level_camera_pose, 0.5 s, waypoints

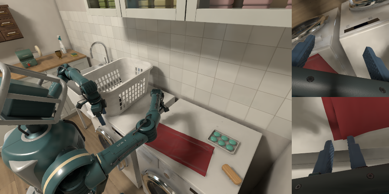R 25 713 729, -1 100 1, -58 0 -81, 25. L -286 569 613, 10 100 2, -18 0 98, 86. Camera 1614, -4 58 81, 100 7 0
R506678432499600501442500419025 L429642403510600502482500598086

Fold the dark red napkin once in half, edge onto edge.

R507684432 L429642403511599503482499598086
